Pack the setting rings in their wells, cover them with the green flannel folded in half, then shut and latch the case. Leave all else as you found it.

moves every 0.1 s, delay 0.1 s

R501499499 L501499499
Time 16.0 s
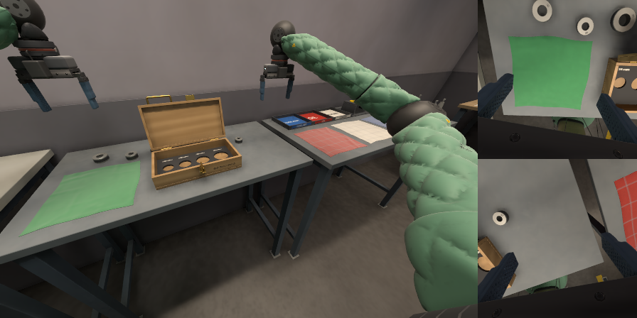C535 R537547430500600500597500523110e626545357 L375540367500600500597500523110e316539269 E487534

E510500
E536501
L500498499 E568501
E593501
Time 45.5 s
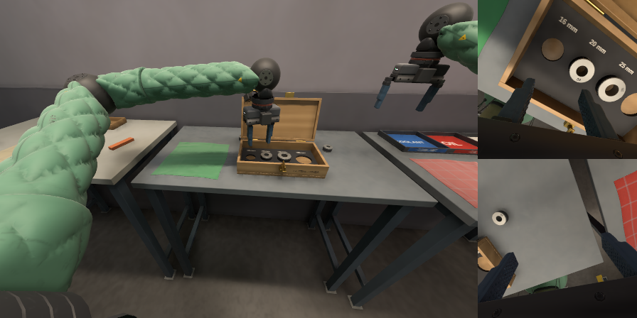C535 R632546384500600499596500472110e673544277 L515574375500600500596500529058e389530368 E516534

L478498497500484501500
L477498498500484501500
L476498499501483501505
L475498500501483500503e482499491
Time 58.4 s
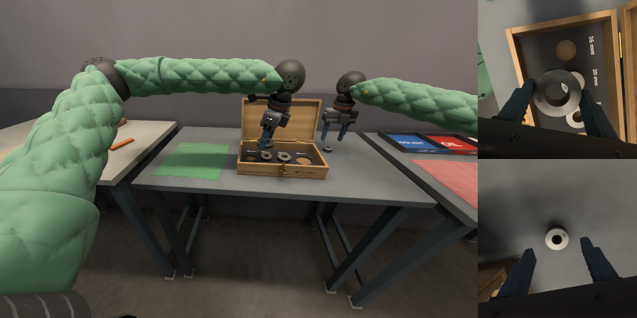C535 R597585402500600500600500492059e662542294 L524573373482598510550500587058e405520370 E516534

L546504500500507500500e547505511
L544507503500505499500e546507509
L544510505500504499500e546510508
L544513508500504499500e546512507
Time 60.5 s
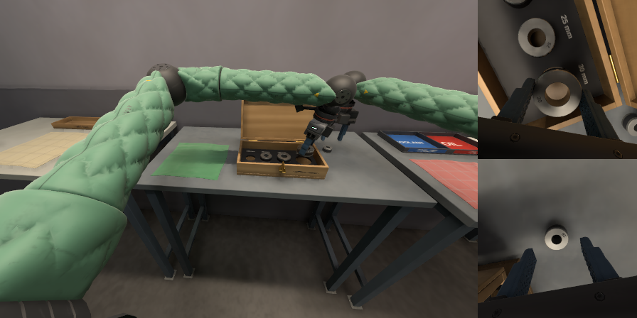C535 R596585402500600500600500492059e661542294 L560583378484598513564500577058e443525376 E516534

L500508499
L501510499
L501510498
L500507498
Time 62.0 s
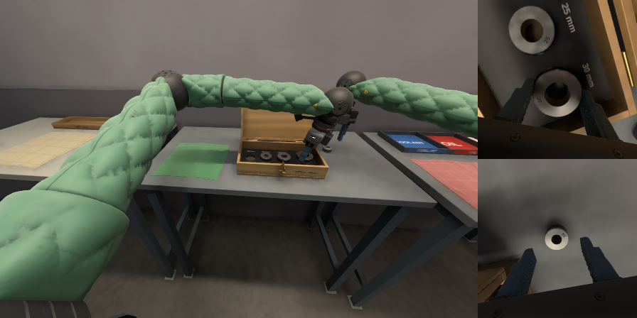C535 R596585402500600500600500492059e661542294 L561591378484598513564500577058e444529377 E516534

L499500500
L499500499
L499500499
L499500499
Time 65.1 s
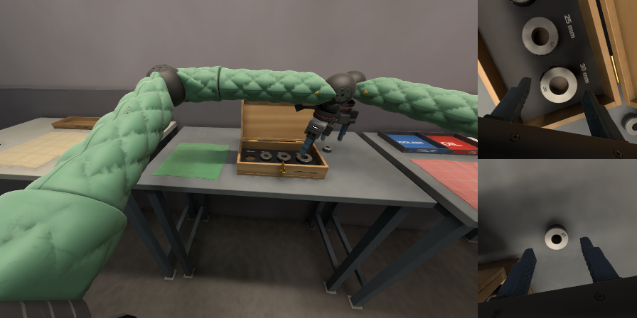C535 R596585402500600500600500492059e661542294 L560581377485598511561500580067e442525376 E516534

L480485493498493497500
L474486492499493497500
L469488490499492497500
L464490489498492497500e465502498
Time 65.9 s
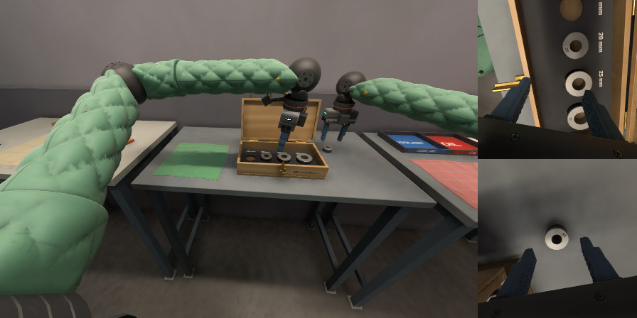C535 R597585402500600500600500492059e662542294 L533573369492600505541499591067e414523373 E516534

L483498495
L492499497499499500500
hold
hold
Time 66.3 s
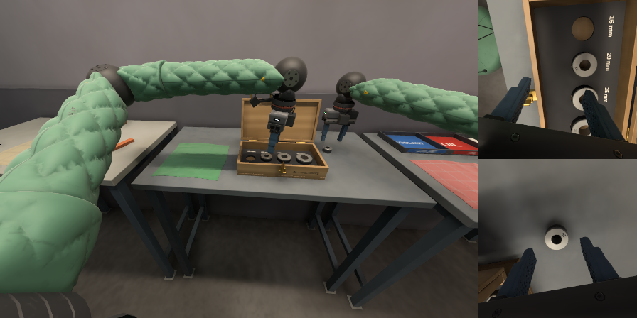C535 R597585402500600500600500492059e662543294 L527573368493600502538500592067e405525371 E516534

hold
R499499499 L494498500
R499501499500500500503 L487498501500499499500
R498503499 L476499503500497498500
R498504500 L466499505500496498500
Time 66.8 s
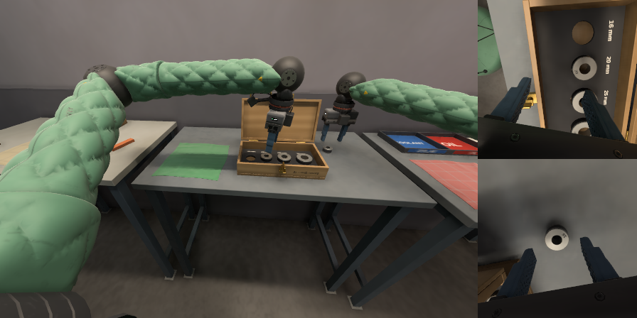C535 R597586402500600500600500492059e662543294 L524573368493600502538500593067e402525371 E516534

R498505500500500500497 L461499506500495498500e463509488
R499505499500500500494 L460499506500495498500e462509487
R499505499 L461499507499496498500e463511486
R499505499 L463499506499496498500
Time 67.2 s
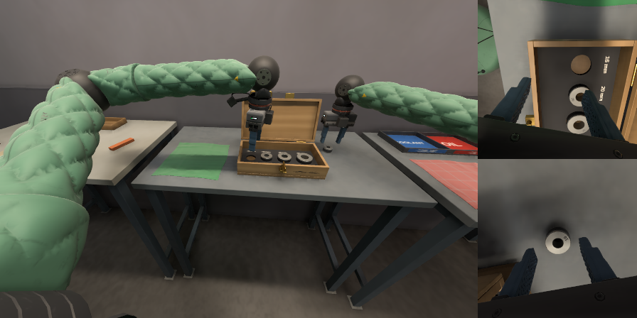C535 R597588402500600500600500492056e662544294 L509573371496600502531499595067e386528365 E516534

R500507499 L462499506499495498500
R500505500 L463498506500496499500
R500506499 L462499507500496499500
R500506499500500500503 L462500507500495498500e468511481
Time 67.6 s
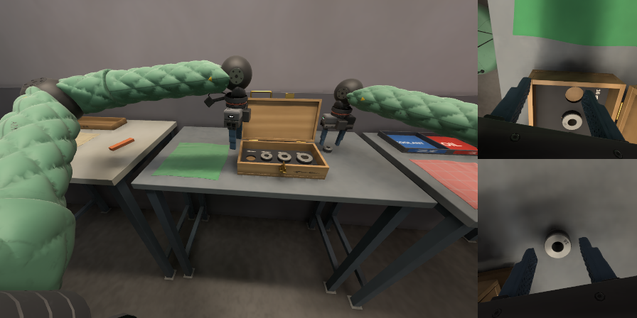C535 R597591402500600500600500492056e663546294 L493573374499600501525500597067e370532358 E516534

R500506499 L462500507499495498500e469510480
R499506499500500500496 L463500507499496498500e472511480
R500506499 L465500508500496498500e474512481
R500505500 L465499508500496499497e475511481
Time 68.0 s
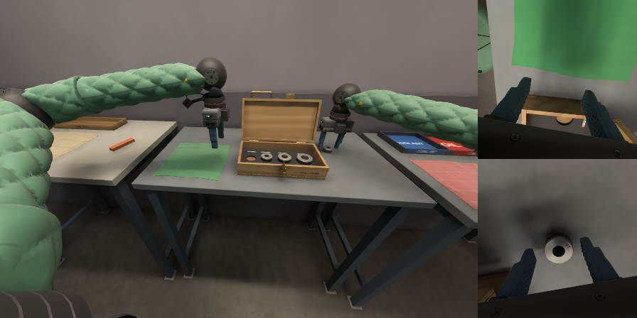C535 R597594402500600499600500492059e663547294 L477574377502600500519500598067e355536348 E516534

R500503500 L465500507500497499507e477511481
R501503499 L465502508500498499506e478512480
L465503508500498499500
R501499499500500500471 L465504508500499499490
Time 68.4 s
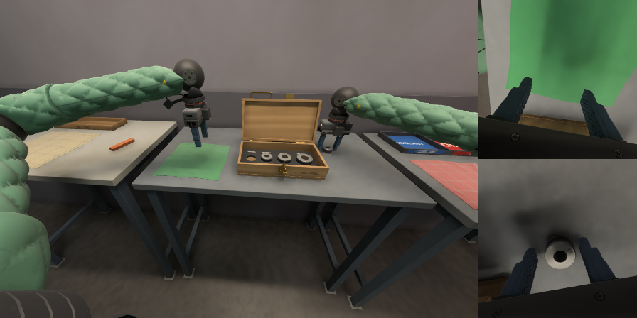C535 R597597403500600499600500492055e663548295 L462574382505600500514500599064e343541338 E516534

R500498499 L464506508500499499497
L465508508
L464509508500499499500
L465509508500499499493e485507480
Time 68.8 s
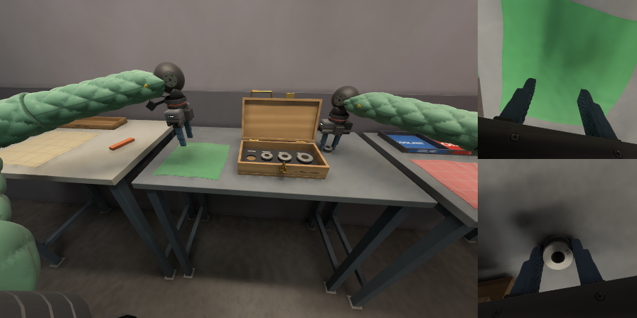C535 R597596403500600499600500492038e663548295 L446577386506600499512500599058e333546327 E516534

L465510509500499499500
L467510508500499499500
L474509506
L484505504
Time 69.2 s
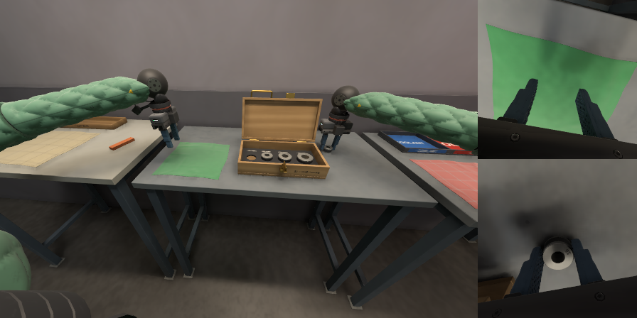C535 R597596403500600499600500492038e663548295 L431582390508600499511500599051e326550317 E516534

L494501501
hold
hold
hold
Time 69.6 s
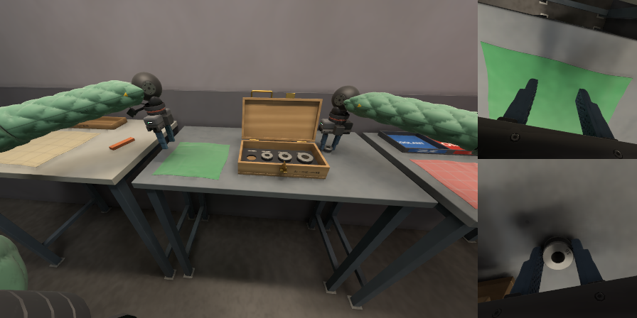C535 R597596403500600499600500492038e663548295 L427584391508600499511500599051e324551315 E516534

hold
L501498499
R501498498 L502497499
hold
L502498498
hold
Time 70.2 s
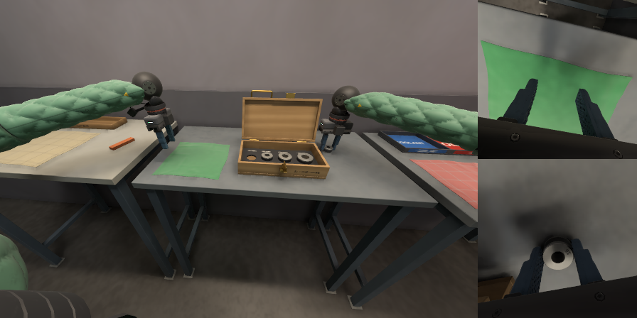C535 R597596403500600499600500492038e663548294 L427584391508600499511500599051e324551315 E516534

hold
R501492499
R502484498
R503473496
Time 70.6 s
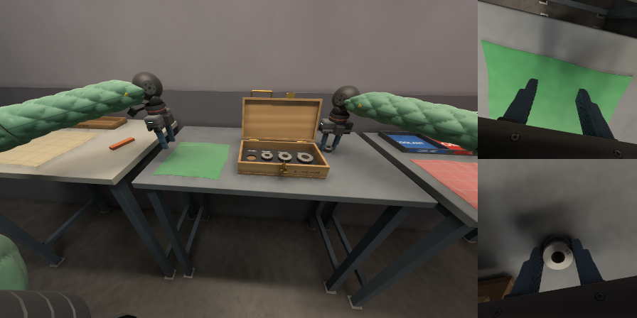C535 R597595402500600499600500492038e663548294 L427584391508600499511500599051e324551315 E516534

R504466493500501500500
R504466484500504500500e503486494
R503471475500506500500e508488487
R501477464500507501500e512492482 L501498499
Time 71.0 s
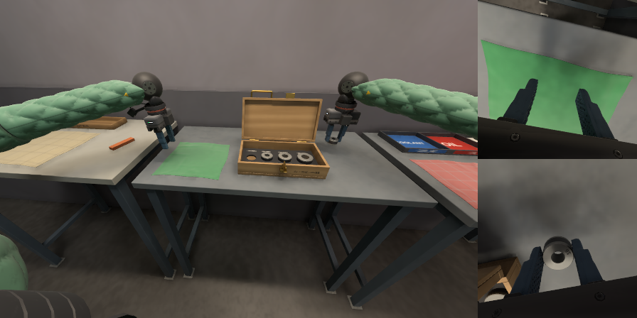C535 R598584399500600499599500490038e665543292 L427584391508600499511500599051e324551315 E516534

R498482458500508501500
R496486462500509500500
R492492469499511500500
R485495475499512500500
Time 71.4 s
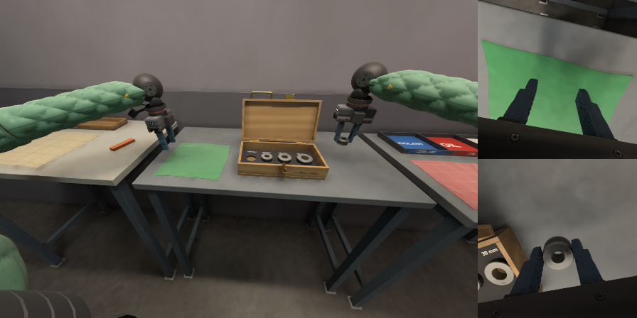C535 R597576384500600500598500478038e671540282 L427584391508600499511500599051e324551315 E516534

R480496479500514500500
R475496482500514501500
R471496485500514501500e493494509
R468497488500514500500
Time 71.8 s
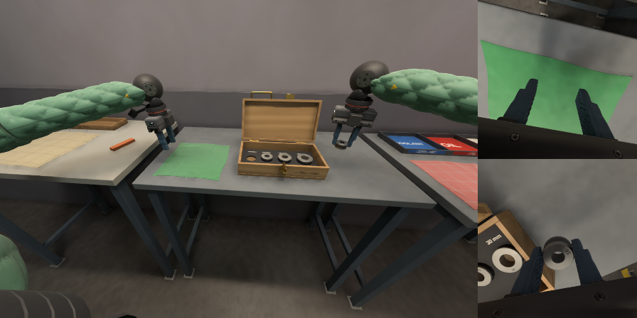C535 R589575375500600500591500460038e672539280 L427585391508600499511500599051e324551315 E516534

R467497490500515500500
R468498493500515501500
R470498494500514501500
R471498496500514500500
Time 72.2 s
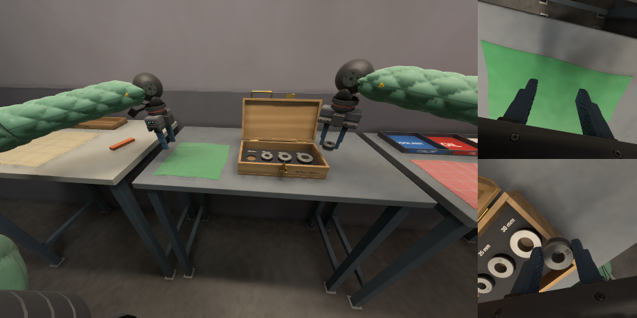C535 R575574371500600500580500441038e668535286 L427584391508600499511500599051e325551315 E516534

R472498497500514500500e484493519
R472498498500514500500
R472498499500514501500
R471499500500514501500
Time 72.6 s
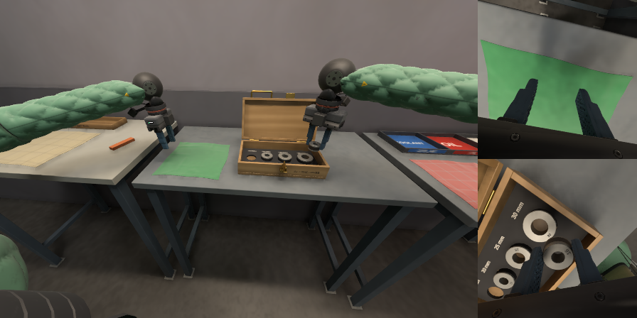C535 R563574371500600500566500425038e662531292 L428584391508600499511500599051e325551315 E516534

R471499500500515500500
R470498501501515500500
R470498502501514500500e479493521
R470498503500514500500e477493522
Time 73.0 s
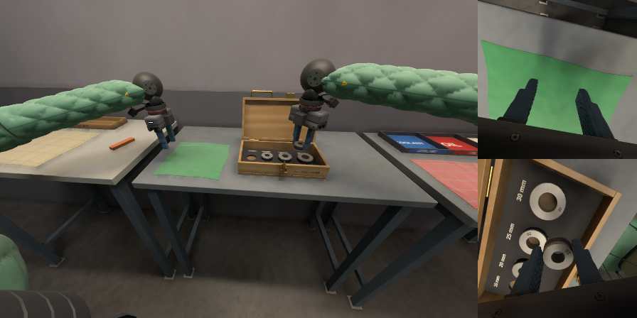C535 R550574371500600500548500412038e655529300 L428584391508600499511500599051e325551315 E516534

R470498503500514500500e477495521
R470500503500514501500e476497521
R470500504500514501500
R469500505500515500500
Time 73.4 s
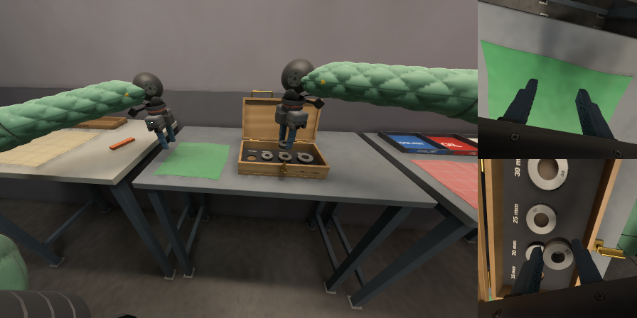C535 R537574373500600500529500404038e646525308 L428584391508600499511500599051e325551315 E516534

R469501506501514500500
R469504508501513500500
R471508511500513501500
R471515514500513501500e470505522
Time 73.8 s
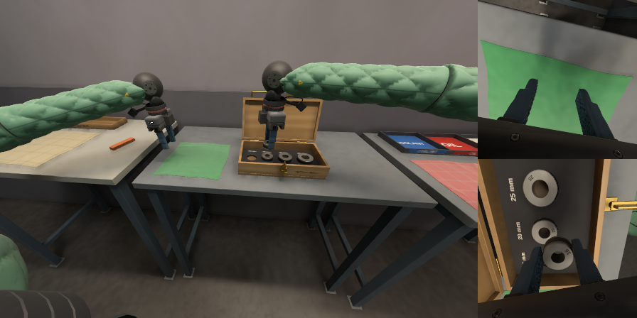C535 R524576377500600500508500400038e635524316 L428584391508600499511500599051e325551315 E516534

R472520515501512500500
R478517511501509500500
R487510507501505500500
R496503502
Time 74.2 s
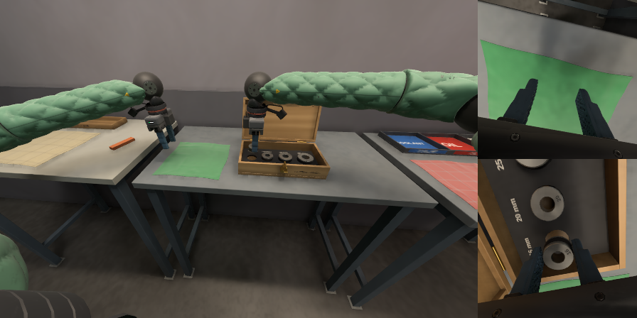C535 R512584383500600500491500400038e625525324 L428584391508600499511500599051e325551315 E516534

R499499499500501500500
hold
hold
R501499499
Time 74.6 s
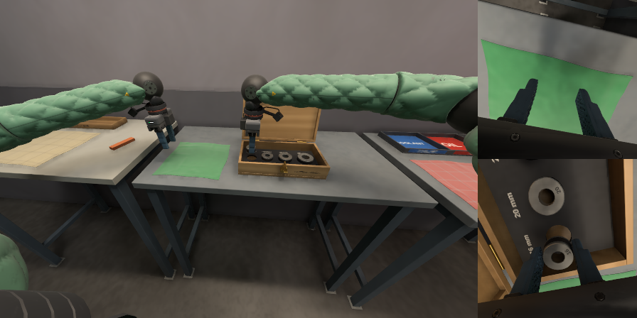C535 R511585383500600500489500401038e623525325 L428584391508600499511500599051e325551315 E516534

R501501498
R502504498
R503506498500499501500
R503507498
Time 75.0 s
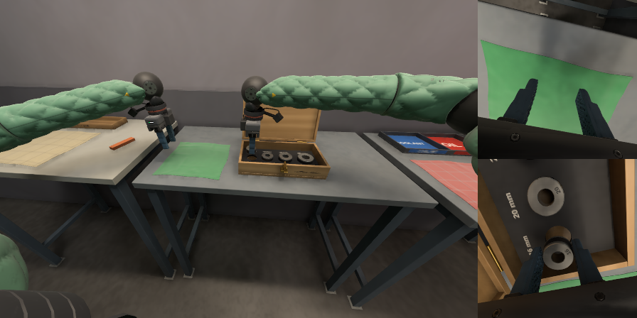C535 R511586383500600500489500401038e623526325 L428584391508600499511500599051e325551315 E516534

R502507497
R501506497
R501503498
hold
